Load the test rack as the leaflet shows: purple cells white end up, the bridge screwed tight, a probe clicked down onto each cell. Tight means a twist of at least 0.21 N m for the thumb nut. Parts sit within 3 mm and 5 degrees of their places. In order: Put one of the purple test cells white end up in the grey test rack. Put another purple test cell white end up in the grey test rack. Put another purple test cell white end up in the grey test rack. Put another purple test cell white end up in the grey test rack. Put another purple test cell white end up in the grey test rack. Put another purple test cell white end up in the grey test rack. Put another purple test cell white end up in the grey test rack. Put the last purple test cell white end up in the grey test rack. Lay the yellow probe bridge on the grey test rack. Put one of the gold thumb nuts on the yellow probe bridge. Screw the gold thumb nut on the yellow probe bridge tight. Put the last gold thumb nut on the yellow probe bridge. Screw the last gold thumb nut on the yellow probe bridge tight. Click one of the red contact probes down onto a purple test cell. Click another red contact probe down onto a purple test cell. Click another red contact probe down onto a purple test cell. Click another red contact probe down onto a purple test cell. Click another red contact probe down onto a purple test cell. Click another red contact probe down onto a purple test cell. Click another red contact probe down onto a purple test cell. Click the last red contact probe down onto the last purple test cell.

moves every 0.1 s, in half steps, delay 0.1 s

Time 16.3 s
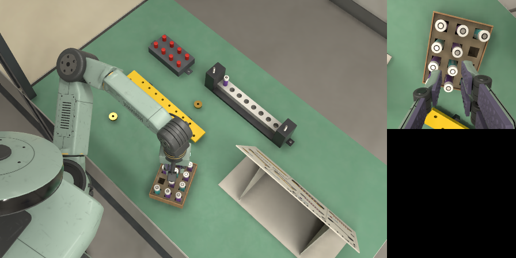C565 R496809357500600501402500518025e432760419

R480544457498524502500e540544514
R493532482498514502500
R497512493
R501502496498500500500
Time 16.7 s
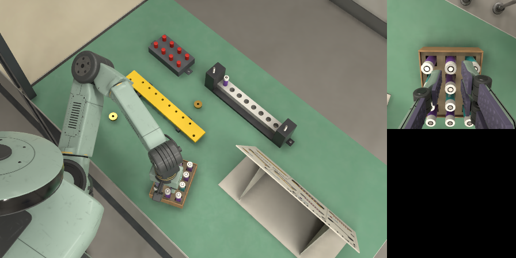C565 R492816349500600501405500532025e438765420

hold
R500500500
hold
R500502500
R500518500
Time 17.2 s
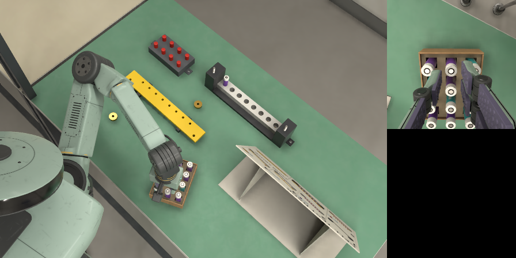C565 R492816349500600500405500532026e437766420

R502536500
R500542500
R500538500
R500522500
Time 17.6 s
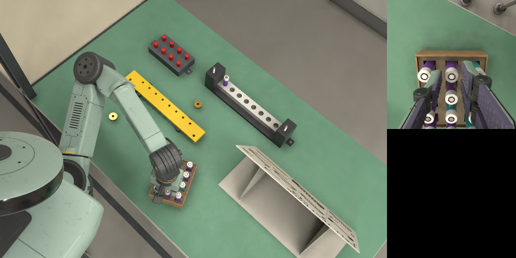C565 R492823349500600500405500532025e438769421

hold
hold
hold
R500500500500500500487
hold
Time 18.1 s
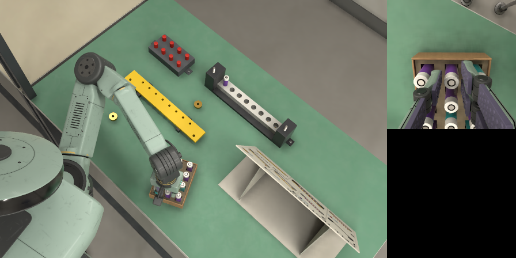C565 R492825349500600500405500532025e438769421

hold
hold
hold
hold
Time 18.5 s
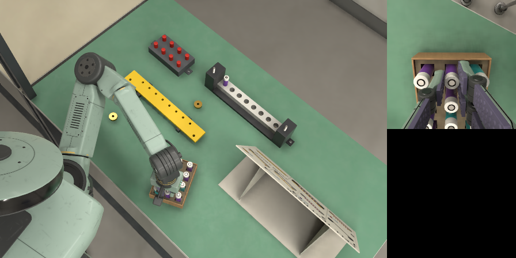C565 R492825349500600500405500532017e438769421

R500500500500500500494
hold
hold
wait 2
R500472500
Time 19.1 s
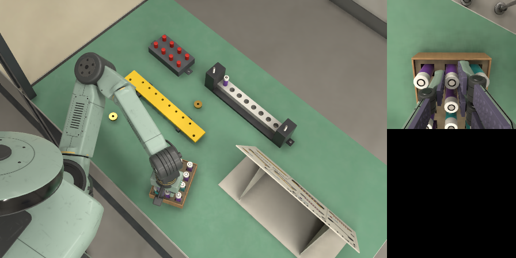C565 R492825349500600500405500532016e438769421

R500440500500498500500
R503414505500490500500
R509406514500482500500
R520408533500476502500
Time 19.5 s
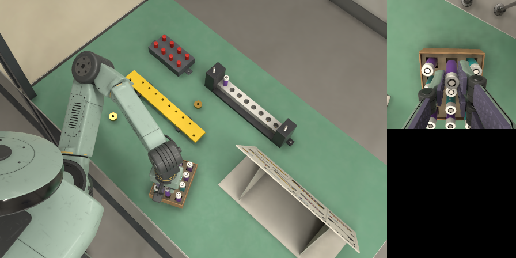C565 R493811350501600500404501527016e436762419

R528418551500474502500
R539438569500474500500
R548456583502474500500
R554476593502472500500
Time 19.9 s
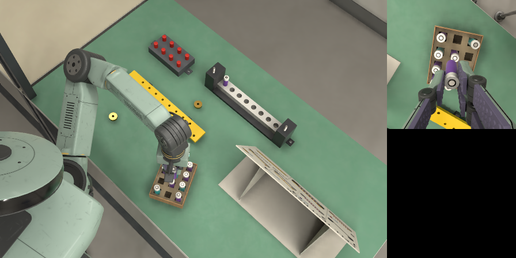C565 R499795362500600499400500509016e432758418

R556490595502472500500
R554502595502474498500
R554508593502474498500
R556512595502472498500
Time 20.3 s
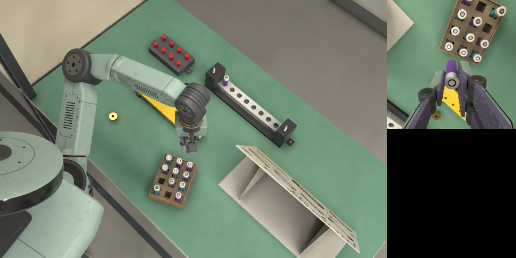C565 R510793382499600499401499489016e433760419

R556516595502472498500
R554518595502472498500
R556518595502472498500
R556518595502474498500
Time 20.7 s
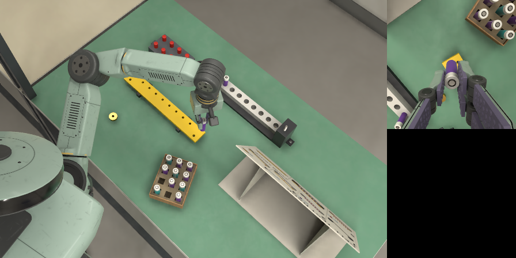C565 R522796402499600499405499469016e438762419

R554518593502474498500
R554516593502474498500
R556516595502472498500
R556518595502472498500
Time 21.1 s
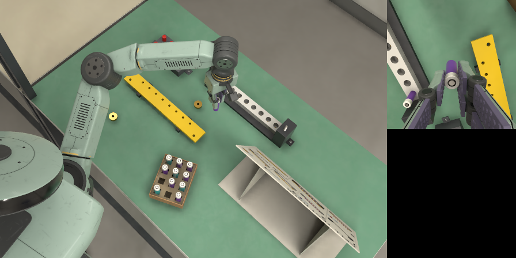C565 R533800422499600499413499451016e449764417

R554522593502474498500
R553534590502474498500
R547548579504474499500
R532556554504478499500
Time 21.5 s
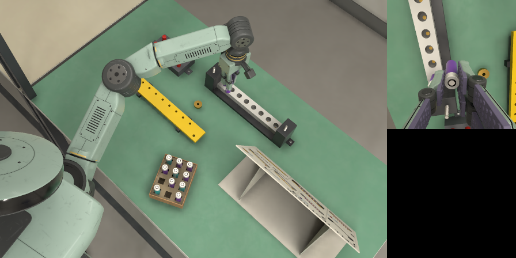C565 R544805442500600498424499435016e464769413

R517556528504484499500
R506538511502490498500
R501516504
hold
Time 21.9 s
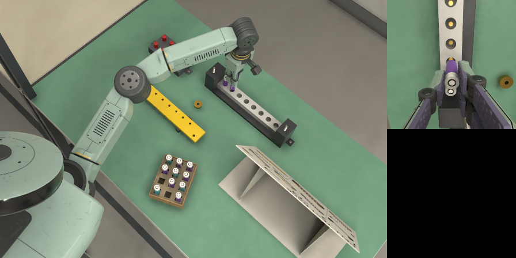C565 R547815447500600500431500427016e466773413

hold
R500510500
R500522500
R500526500
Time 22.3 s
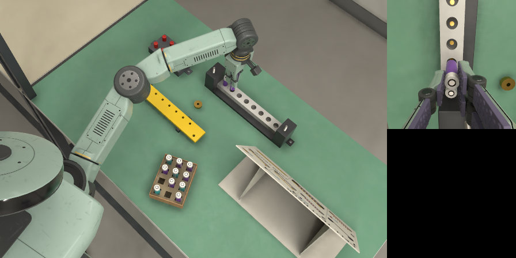C565 R547817447500600500431500427016e465774414

R500524500
R500524500
R500526498
R500516498
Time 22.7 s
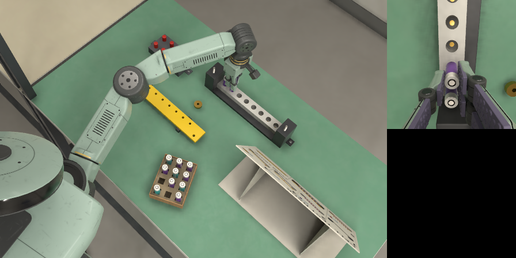C565 R547823447500600500431500427016e464777415

R500504500
hold
hold
R500502500500500500510
